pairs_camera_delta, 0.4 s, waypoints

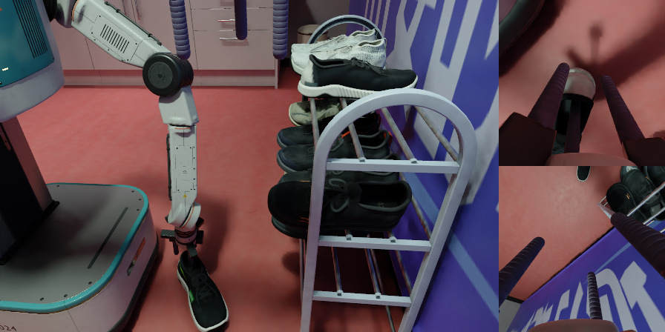R -18 -155 431, 3 84 54, 11 -54 83, 116. L -213 300 1178, -10 67 74, 55 -58 60, 58. Camera 955, -3 -84 -54

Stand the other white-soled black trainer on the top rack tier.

R: position x=+0 y=+0 z=+0 rotation rx=+0.0 ry=+0.0 rz=+0.0 | L: position x=-3 y=+16 z=+17 rotation rx=+0.5 ry=-0.1 rz=+0.1
